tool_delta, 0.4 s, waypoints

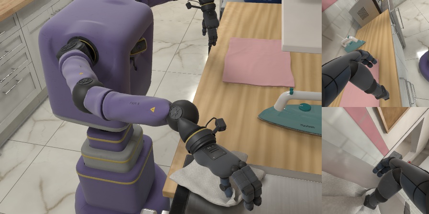R 124 550 420, 29 83 -48, 41 -56 -72, 62, tips 16 -3 104, 26 75 107, 7 75 107. L 170 684 1392, -2 99 10, -29 -11 95, 75, tips 17 5 106, 26 -86 107, 7 -86 107. Camera 1730, -4 61 79, 100 6 0

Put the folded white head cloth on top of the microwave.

R499499506499500500499t501502500i500500500m500500500 L500499500500500500501t500500500i500500500m500500500
